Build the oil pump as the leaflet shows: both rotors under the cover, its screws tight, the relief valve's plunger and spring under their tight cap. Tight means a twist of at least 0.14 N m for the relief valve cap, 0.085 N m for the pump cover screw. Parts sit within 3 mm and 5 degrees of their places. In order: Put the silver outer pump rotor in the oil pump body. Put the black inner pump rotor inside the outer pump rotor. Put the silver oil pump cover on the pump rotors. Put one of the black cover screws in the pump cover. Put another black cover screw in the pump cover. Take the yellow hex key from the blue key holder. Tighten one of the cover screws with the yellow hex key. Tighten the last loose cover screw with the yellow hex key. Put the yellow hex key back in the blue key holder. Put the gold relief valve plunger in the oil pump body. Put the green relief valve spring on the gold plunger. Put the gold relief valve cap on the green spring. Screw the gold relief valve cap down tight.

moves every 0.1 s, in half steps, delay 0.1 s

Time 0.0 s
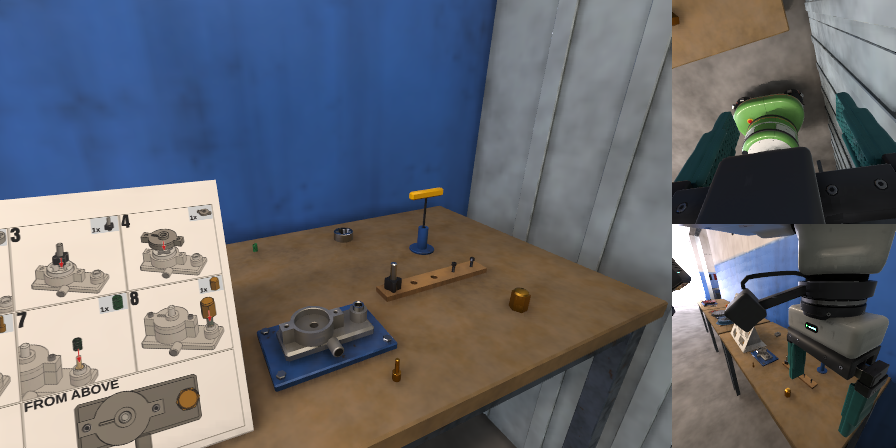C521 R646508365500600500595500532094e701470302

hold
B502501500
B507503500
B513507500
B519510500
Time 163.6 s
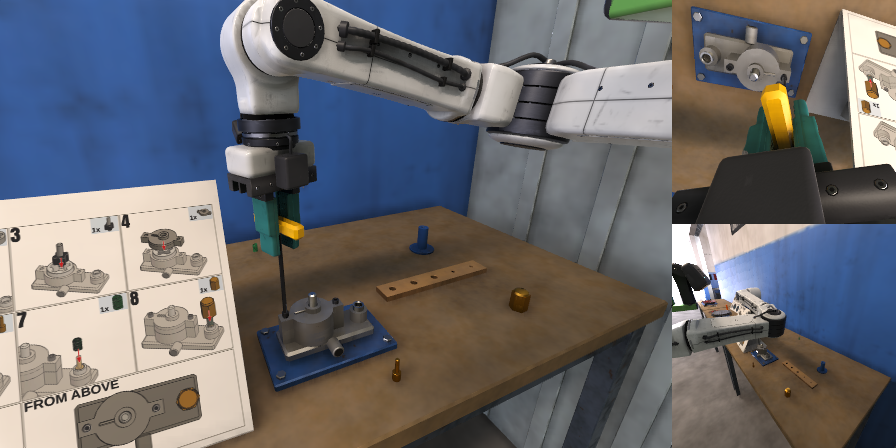C521 R479548343500600499425500434020e562507360

R498502500500590500500
R498502500500590500500
R498502500500592500500
R500502500500592500500
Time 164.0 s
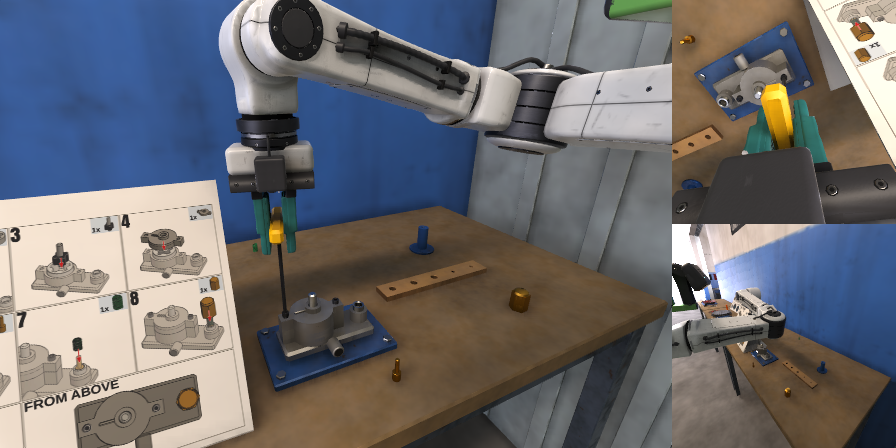C521 R479548343500600500400500494020e561508360

R500502500500592500500
R498502500500590500500
R498502500500590498500
R498502502500592498500
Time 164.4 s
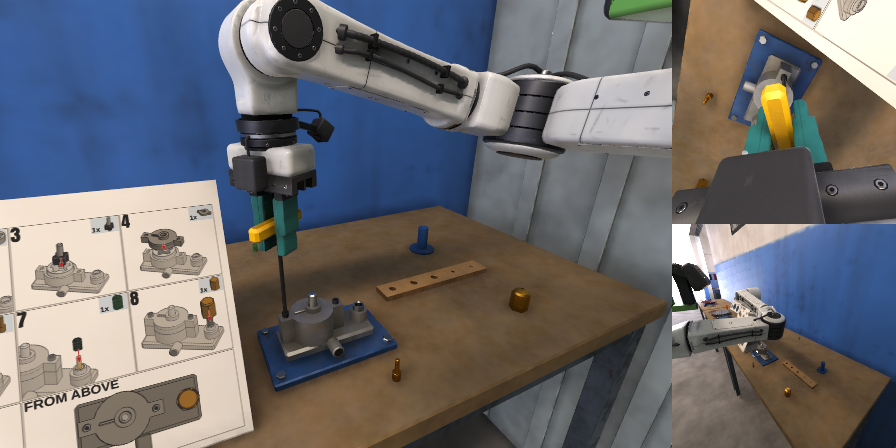C521 R478548343500600500418500557020e561510359

R500502502500592500500
R500502502500590500500
R500502500500590500500
R500502500500592500500
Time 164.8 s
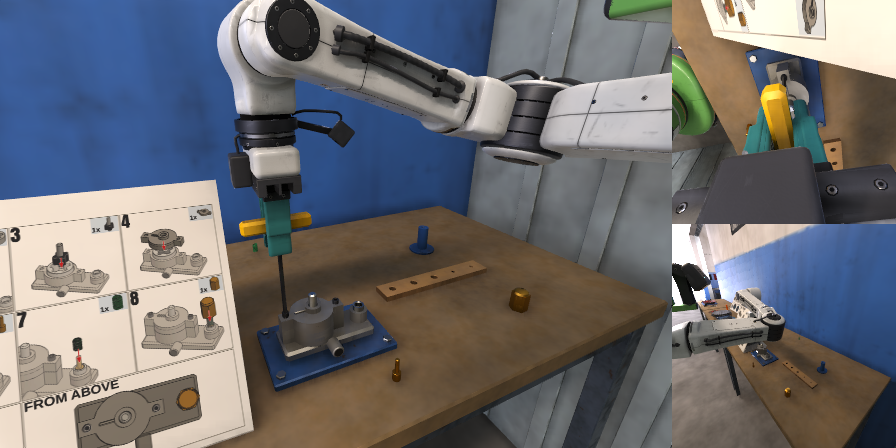C521 R478548344500600499470501596020e560512359

R502502500500592500500
R502502502500590498500
R502502500500590498500
R502502500500590498500
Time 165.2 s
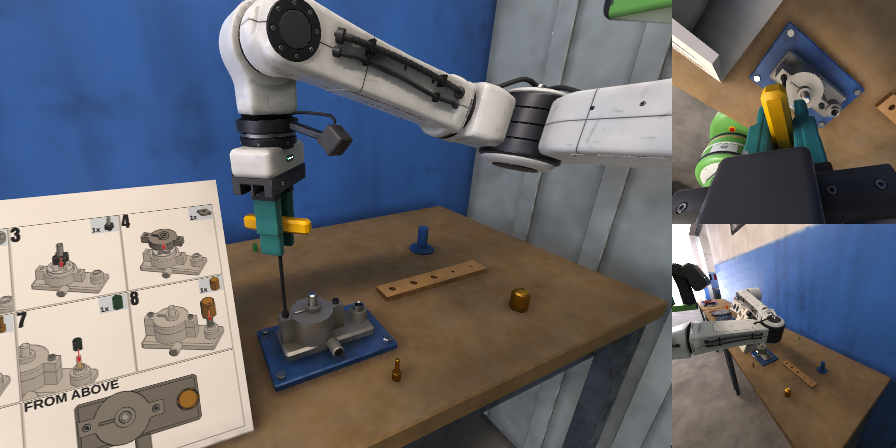C521 R478548344500600500536500593020e560514359

R502502500500590500500e523396514
R502502500500590500500e531306511
R504502502498592500500
R504500502498592500500
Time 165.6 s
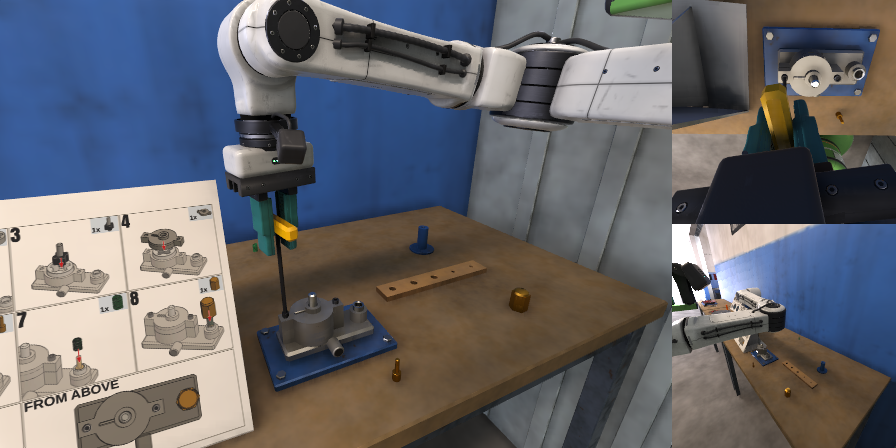C521 R478548344500600500586500552020e563495360

R502500500500590500500e502486498
R502500498500590498500
R502500498500590498500
R502500498500590498500e502484498
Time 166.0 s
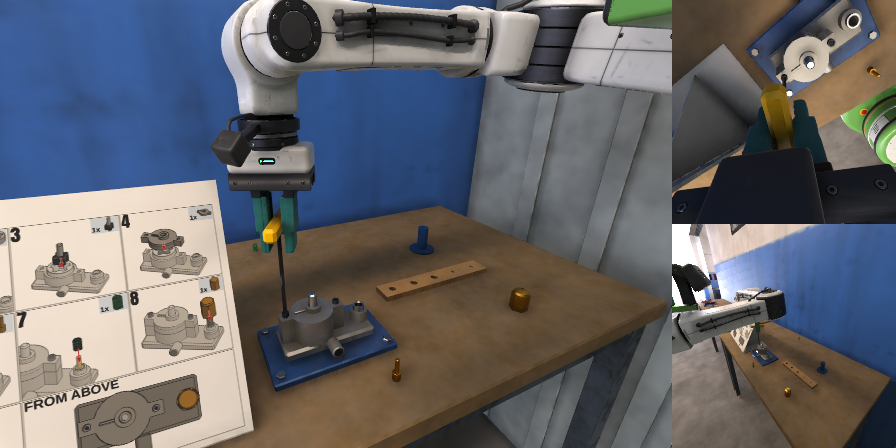C521 R479548345500600500599500487020e564489359

R502500498500586500500
R502500498500570500500
R502500498500552500500
R500500500498528500500
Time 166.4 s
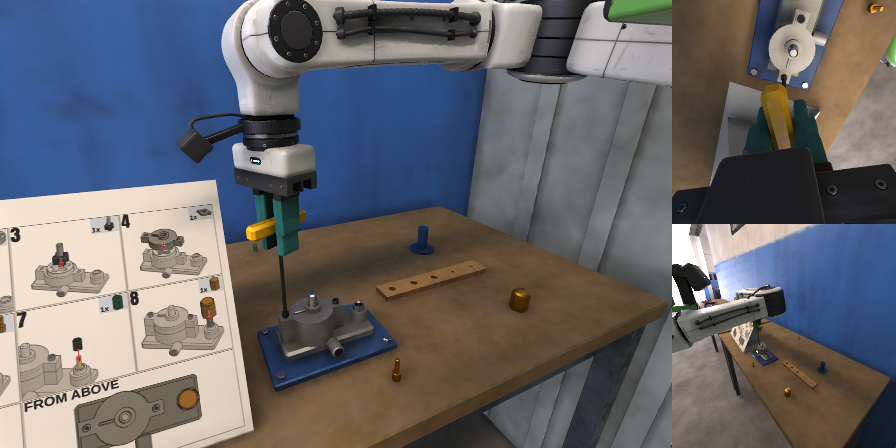C521 R479548344500600500574500433020e564486359

R500500500498510500500
hold
hold
R500496498
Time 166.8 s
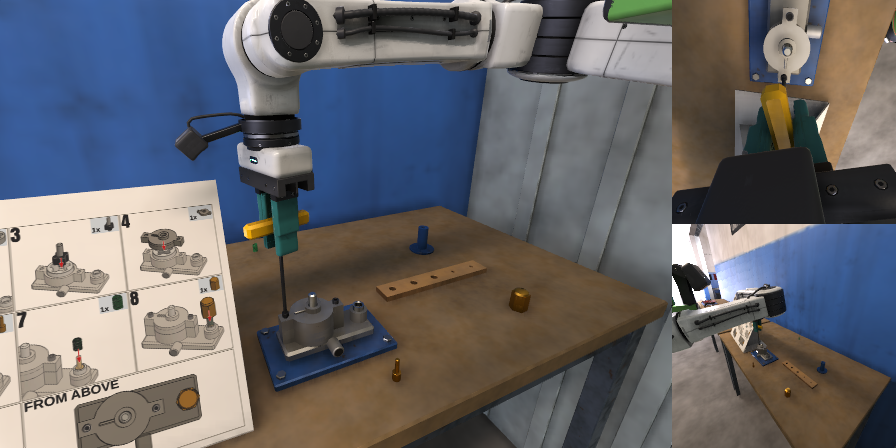C521 R479548344500600500565500424020e564486359

R500492498e498488498
R500490500
R500492500500496500500
R500498500500478500500
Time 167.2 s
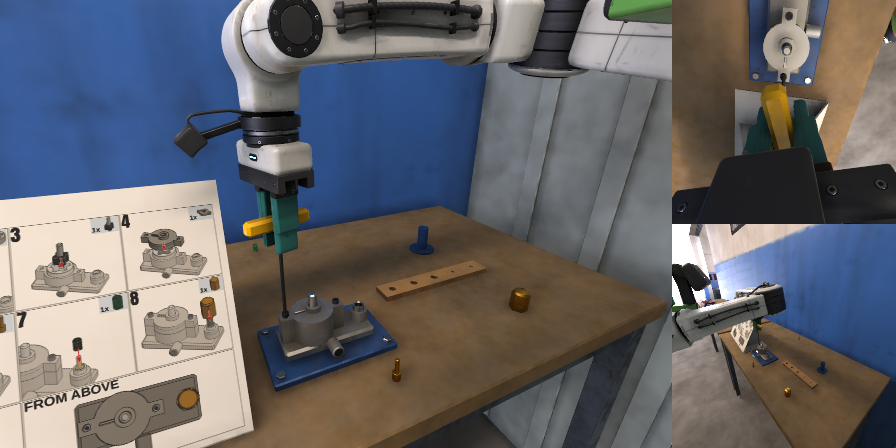C521 R479547344500600500565500424020e564484359

R500500500500452500500
R498500502500424500500
R498498502500402500500e498512502
R498500500500392500500
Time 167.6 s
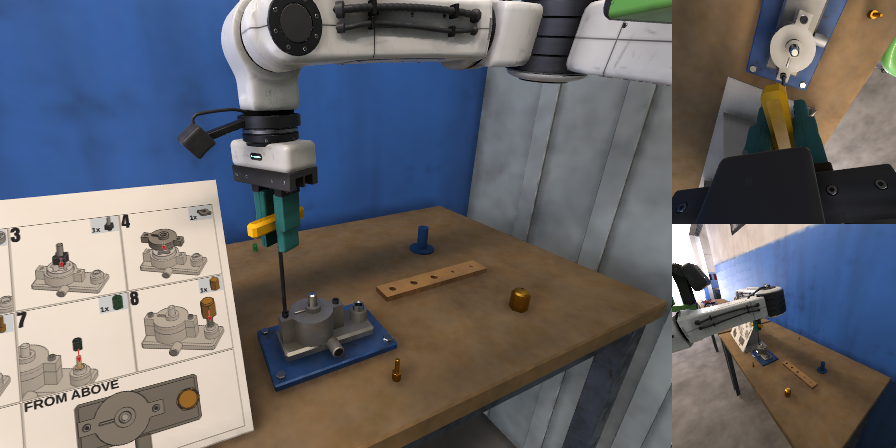C521 R479547344500600500586500449020e564487359

R498500500500390500500
R498500500500390500500e498512500
R498498500500390500500
R500500498500388500500e498514502
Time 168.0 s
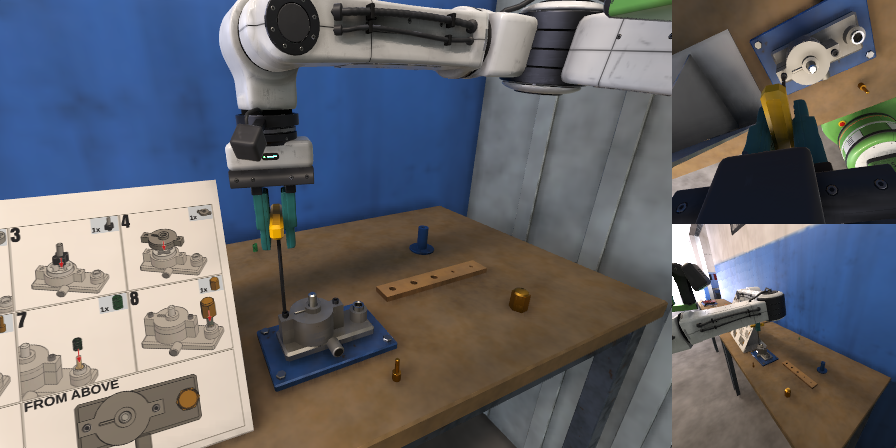C521 R479547345500600500596500527020e563490360

R498500498500388500500
R498500498500390500500e498508500
R498500498500390500500
R500498498500390500500e498510500
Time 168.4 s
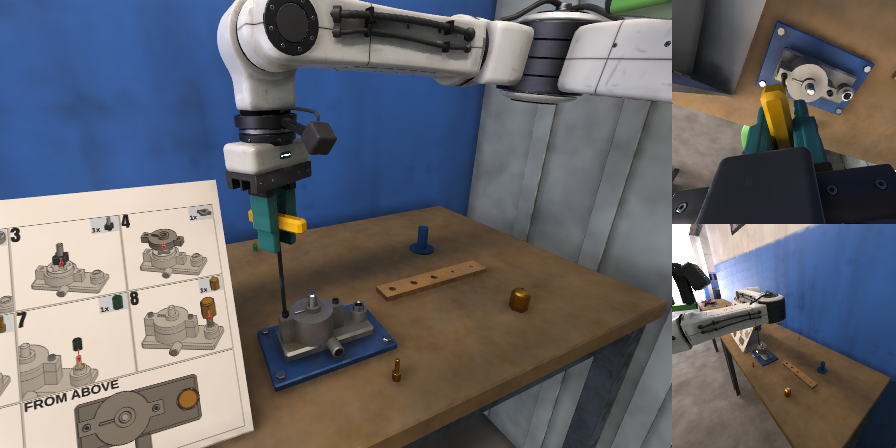C521 R478547344500600500546500589020e563492360

R500500498500388500500
R500500498500388500500e502508502
R500498498500390500500
R502500498500390500500
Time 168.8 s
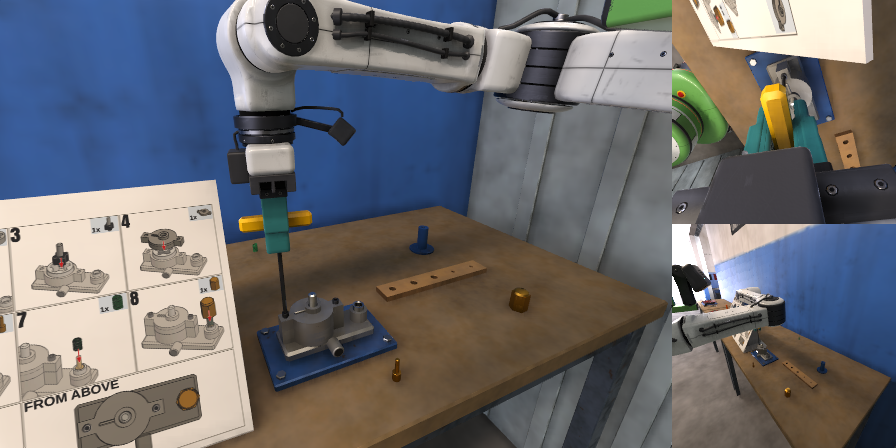C521 R478547344500600500467500594020e562495360

R502502498500388500500e502510500
R502498498500388500500
R502498498500390500500e502506500
R502498500498390500500
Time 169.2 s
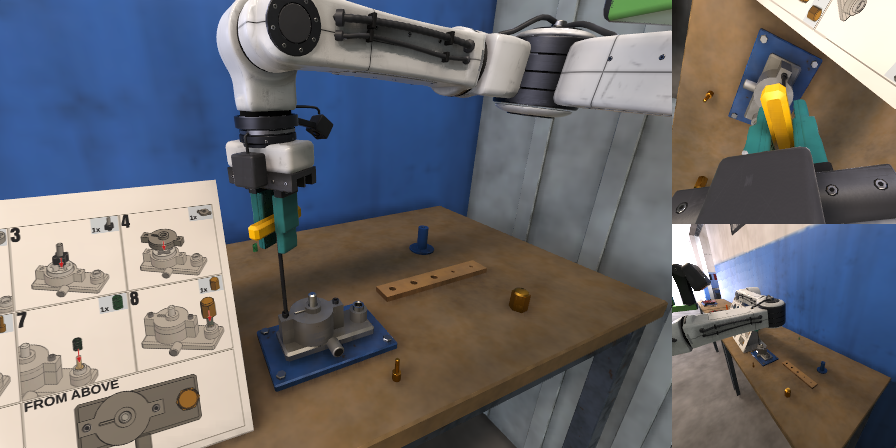C521 R479547343501600500408500540020e562497360

R502500500498390500500e500506500
R502500500500388502500
R502498500500388502500e502506502
R502498502500390500500
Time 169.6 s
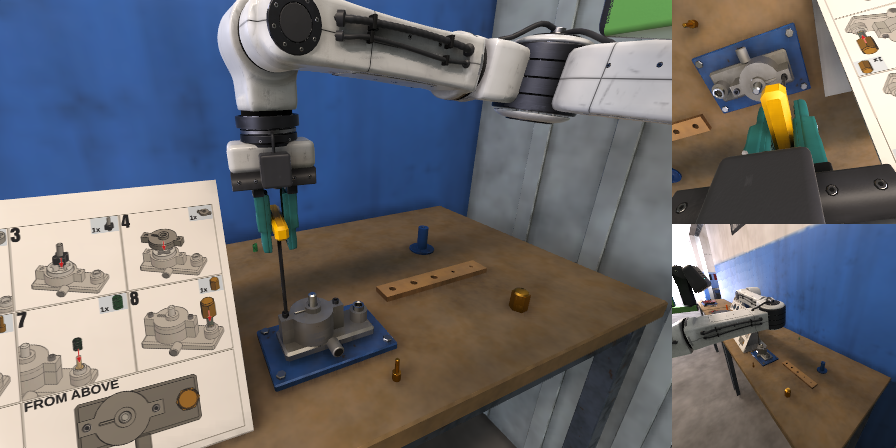C521 R479547343500600500408500461020e563499360

R500500502500394500500
R502504500500412500500e502504500
R502498500500436500500
R500498500500464500500
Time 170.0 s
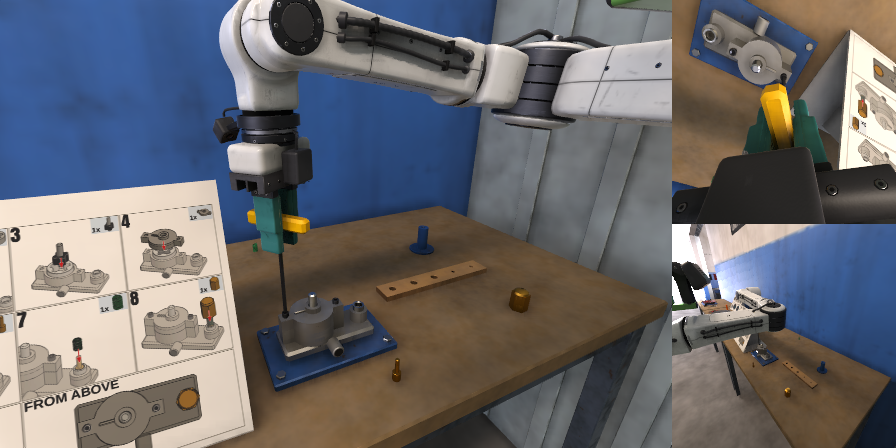C521 R479547344500600500460500409020e563500360

hold
R500500500
hold
hold
hold
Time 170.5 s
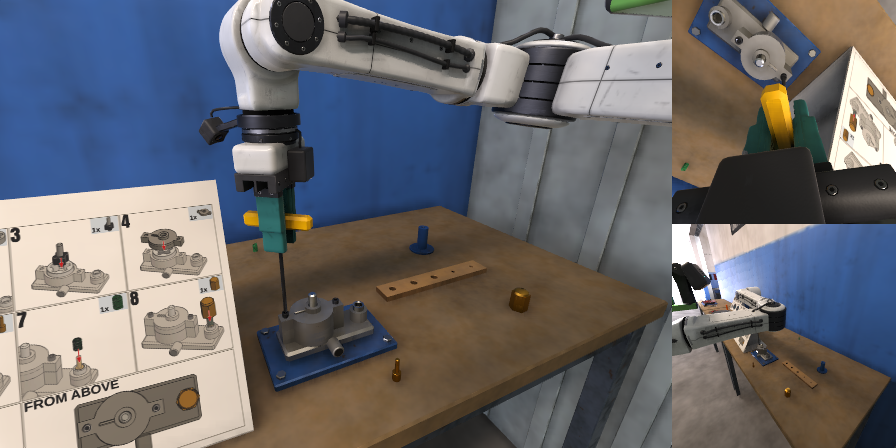C521 R479547344500600500474500403020e563500360

R502502500
R502504500
R500506500
R500506500
R500508500500502500500
R500508500500518500500
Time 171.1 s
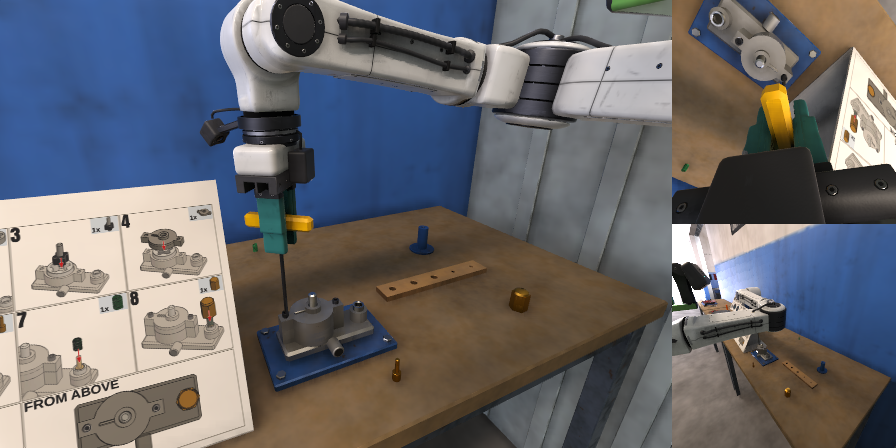C521 R479547344500600500474500403020e563500360

R500502500500538500500
R500502500500562500500e498496500
R500502498500580498500
R500502498500590498500
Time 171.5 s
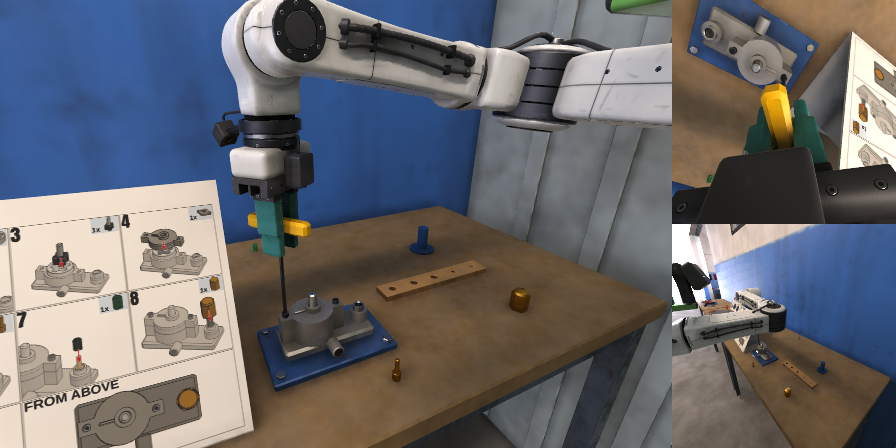C521 R479548344500600500450500413020e563501360

R500502498500592498500
R500502500500590500500e500490500
R500502500500590498500
R498502500500592498500
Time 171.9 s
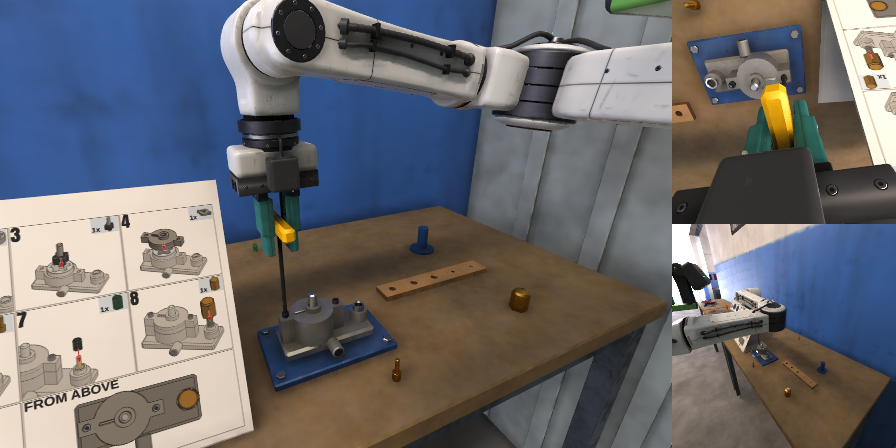C521 R479548343500600500408500462020e563500360

R498502500500592498500e498494498
R500502500500590500500
R500502500500590500500
R498502500500590498500e498490500
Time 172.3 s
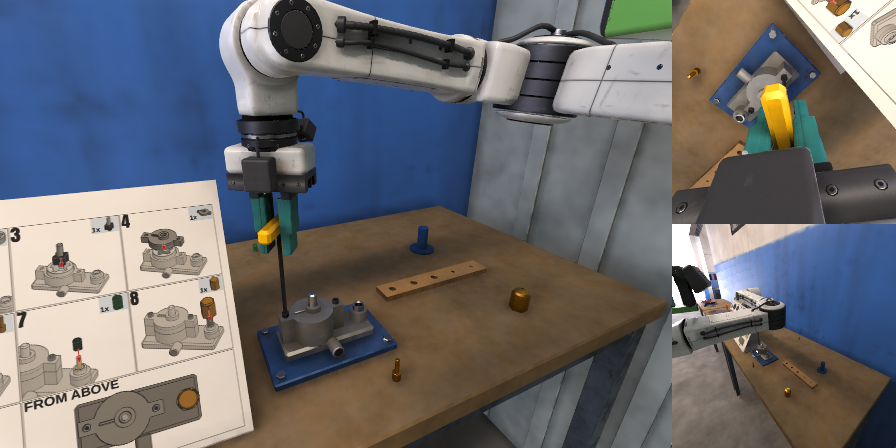C521 R479548344500600499404500527020e563499360

R498502500500590498500
R500502502500590498500
R500502502500590498500e502494500
R500502502500590498500
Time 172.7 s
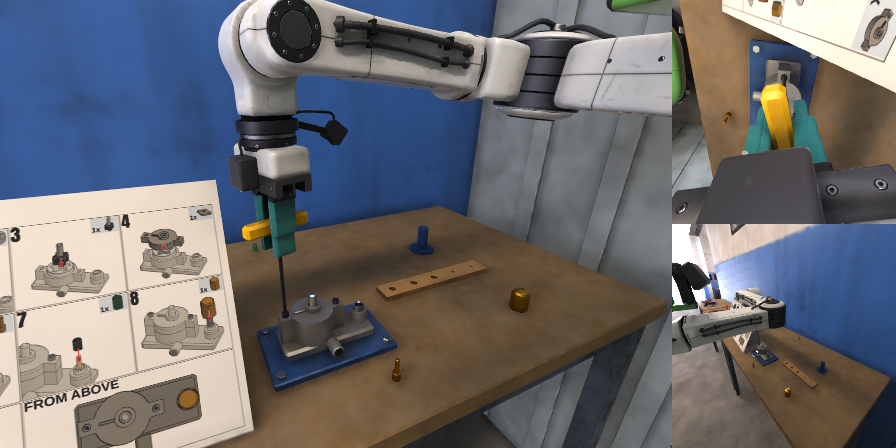C521 R478548344500600499441500581020e563498360

R500502502502590498500
R502500502500590498500e500492498
R502500502500590500500
R502500500502590500500
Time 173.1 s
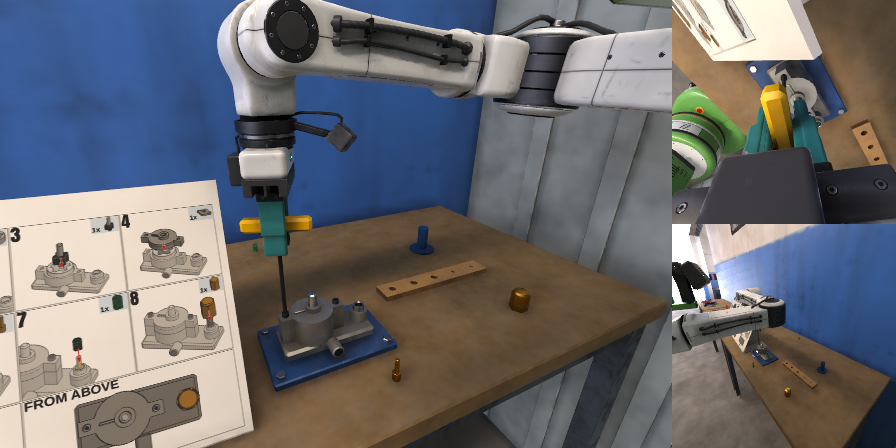C521 R478548344500600499504501600020e563496360

R502500500502590498500e500488500
R502500502500590498500
R502500502500590500500e502488500
R502500502500590500500
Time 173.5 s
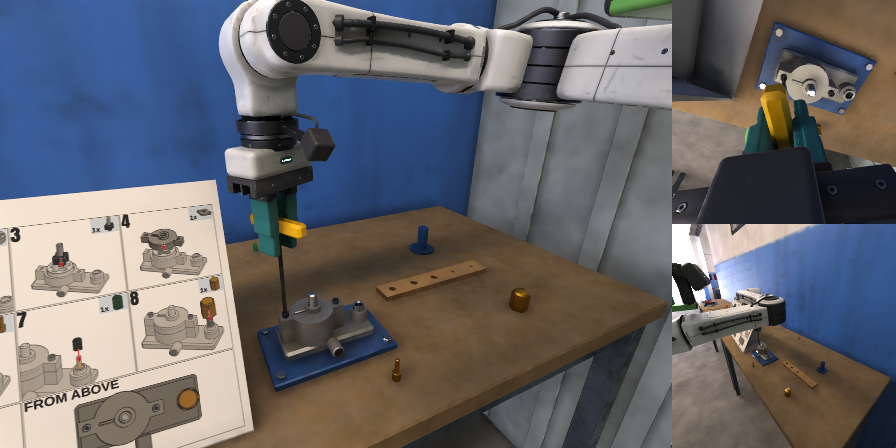C521 R478548344500600500565500576020e563495360

R502500500500590498500e500488498
R502500500500590498500
R502500500500590498500
R502500500500590500500e502488500
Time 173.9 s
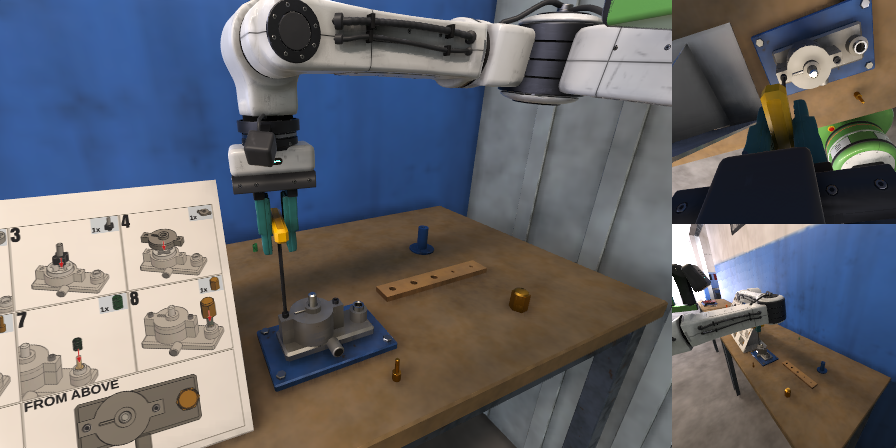C521 R479548345500600499598500520020e563493360

R502500500500590500500
R502500498502588498500
R502500498500586498500e500486498
R502500500500572498500
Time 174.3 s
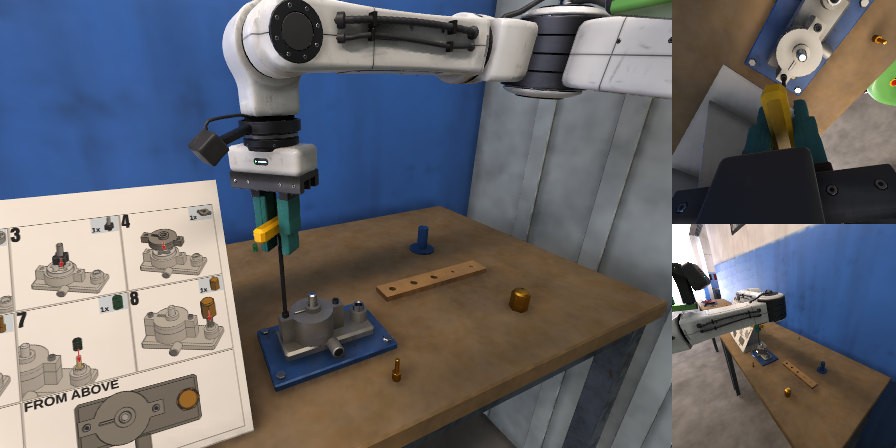C521 R479548344500600499589500455020e564491360

R502500500500552500500
R500500500500528500500
hold
R500500500
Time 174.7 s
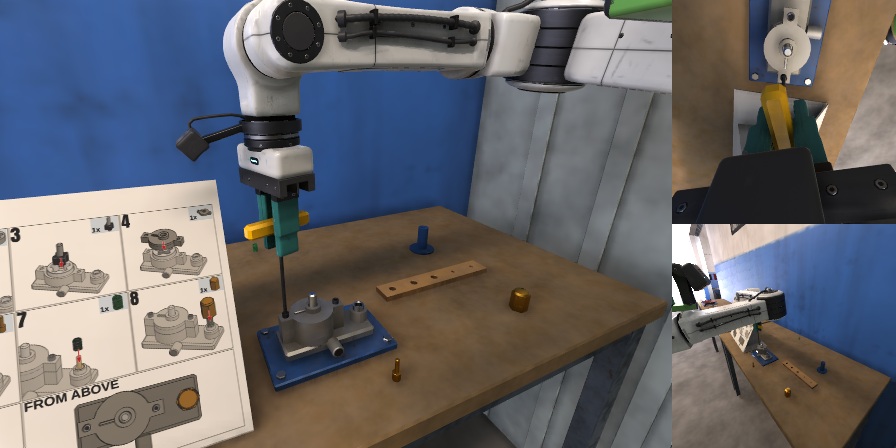C521 R479548344500600499565500424020e564489360

hold
hold
R500496500
R500492500
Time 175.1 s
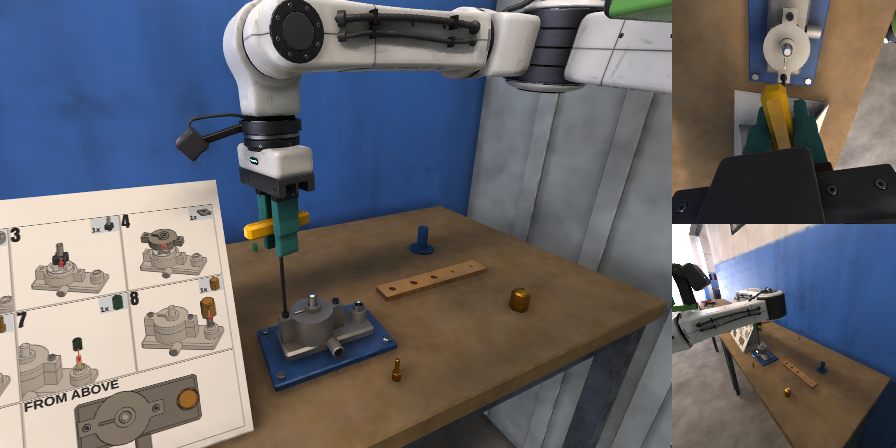C521 R479548344500600499565500424020e564489360

R500490500
R500492500500496498500
R500498500500478500500
R500498500500454500500
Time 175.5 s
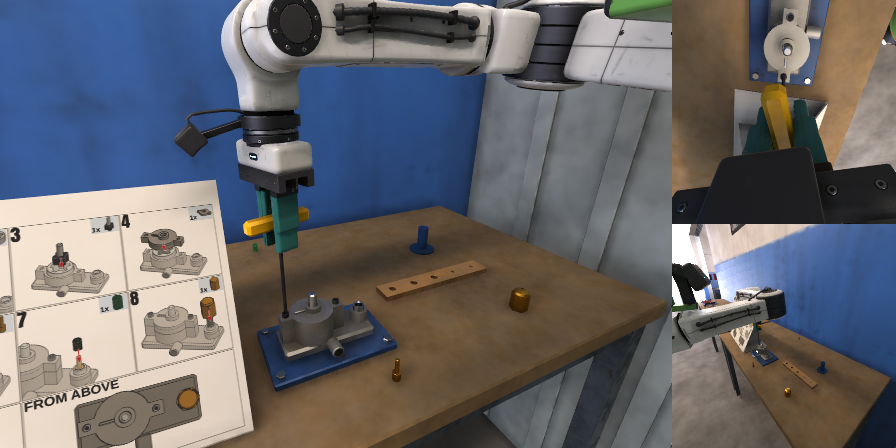C521 R479547344501600499567499426020e564488360

R500500500500424500500e500506500
R498500500500402500500
R498500502500392500500e498514502
R498498502500390500500
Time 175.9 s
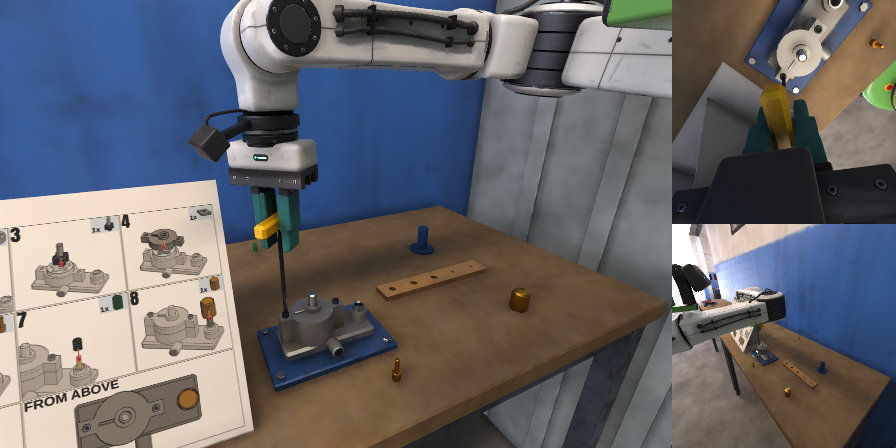C521 R479547345500600500597499476020e564490360

R498500500500390500500e498510500
R498502498500388500500
R498498498500388500500e498508500
R498498498498390500500
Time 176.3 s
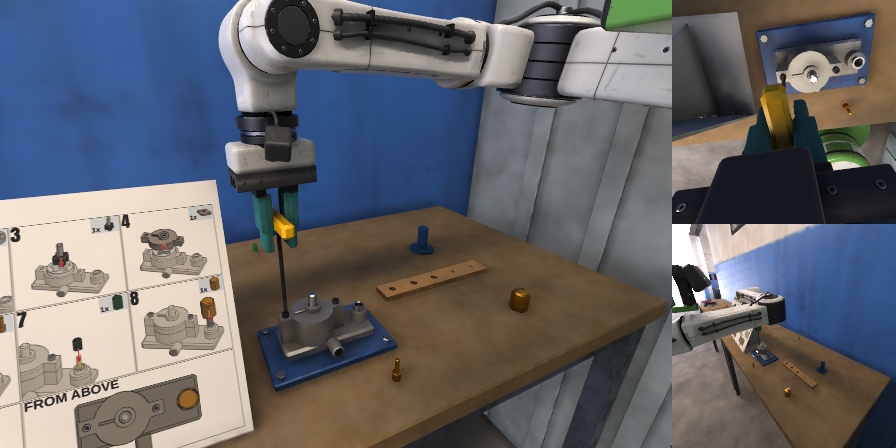C521 R479547345500600500584500555020e563493360

R498500498498390500500e498506500
R498500498500388500500
R500498498500388502500
R500500498500390500500e502508502
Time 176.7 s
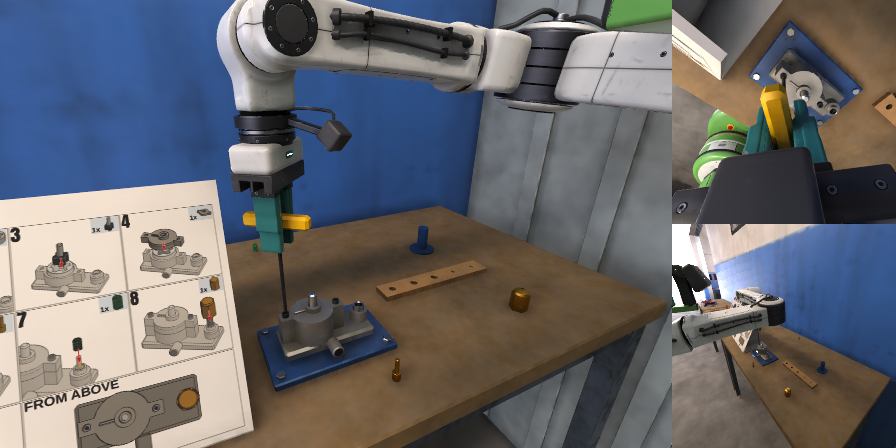C521 R478547344500600500517500599020e562495360

R502500498500390500500
R500500496500388500500
R502502496500388500500e502510500
R502498498500390500500
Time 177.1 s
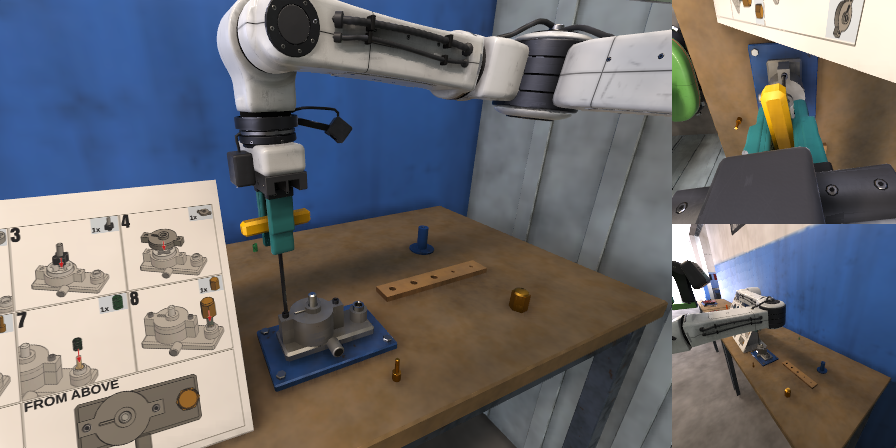C521 R478547344501600500440501580020e562498360

R502498500500390500500e502504500
R500498500498390500500
R502498500500390502500e500506500
R502500500500388502500
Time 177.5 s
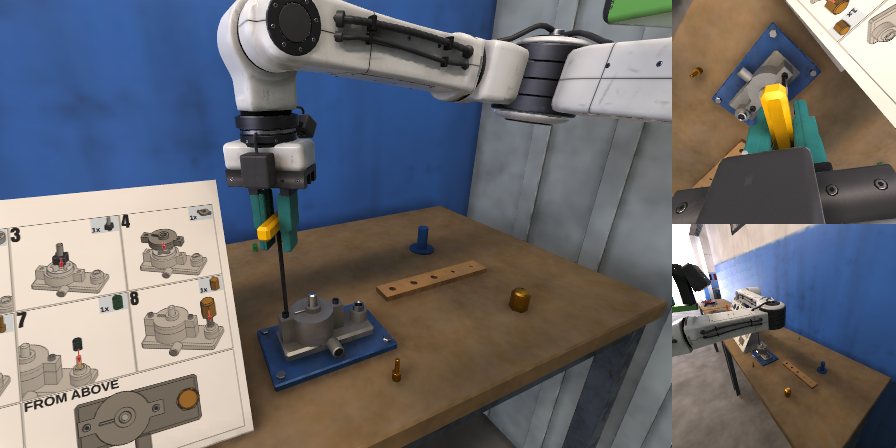C521 R479547343501600499401501511020e562499360

R502500500500388500500e502504502
R500498500500390500500
R502500500500390500500
R502504500500392500500
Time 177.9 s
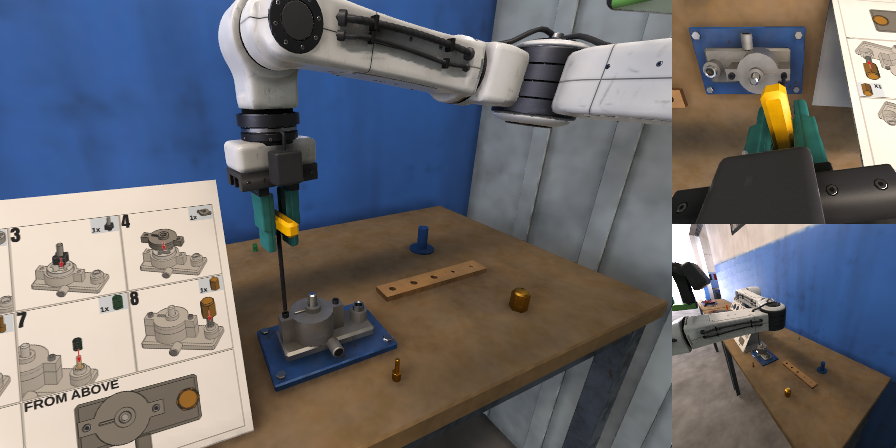C521 R479547343500600500424500435020e562500360

R502498502500412500500
R500498500500436500500e502496502
R500498500498466500500
R500498500500488500500
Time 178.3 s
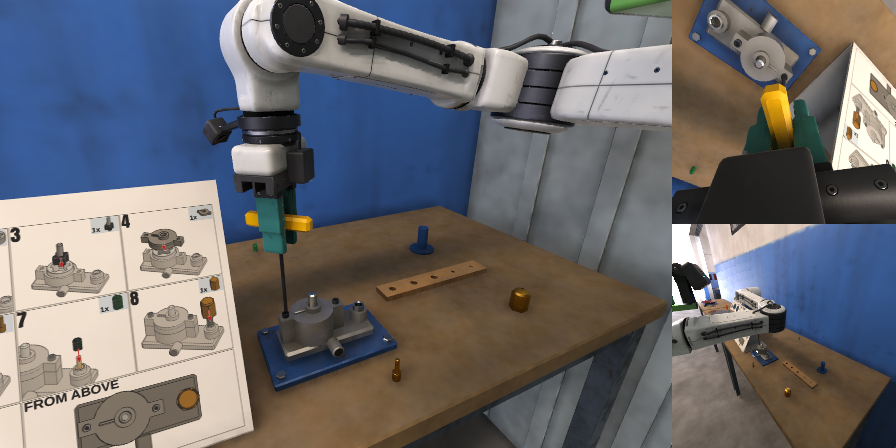C521 R479547344501600500472500404020e562502360

hold
hold
R500500500
R498502500
hold
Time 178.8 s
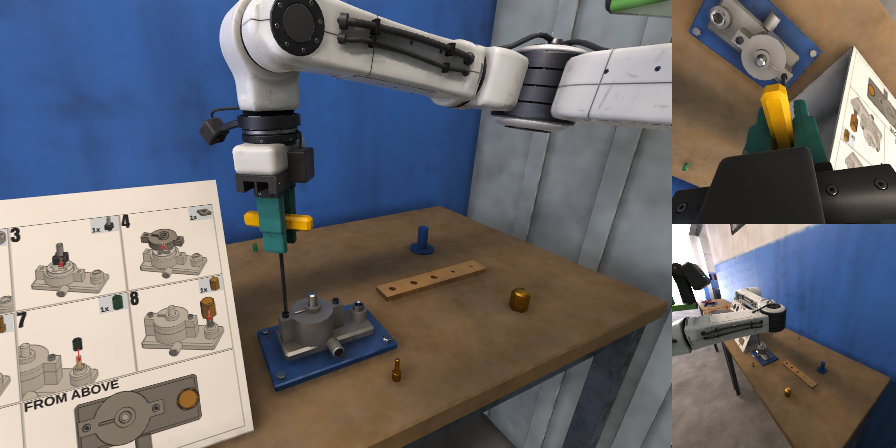C521 R479547344501600500474500403020e563501360

R500504500
hold
R500504500
R500504500
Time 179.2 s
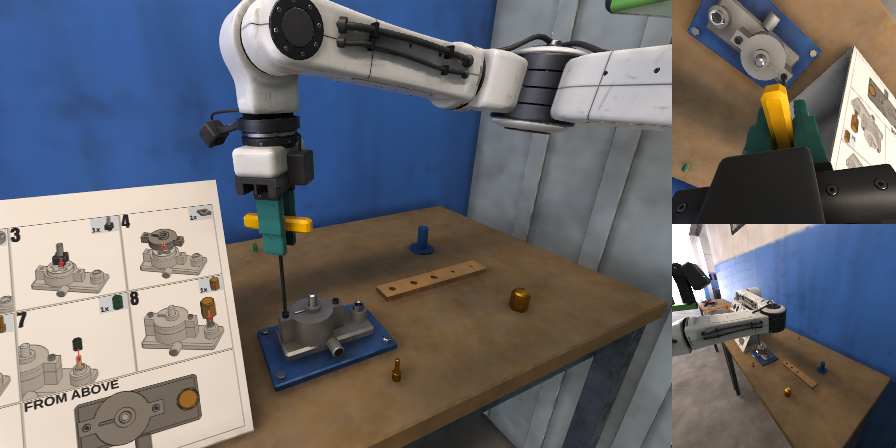C521 R479548344500600500474500403020e562502360

R500506500
hold
hold
R500502500500518500500
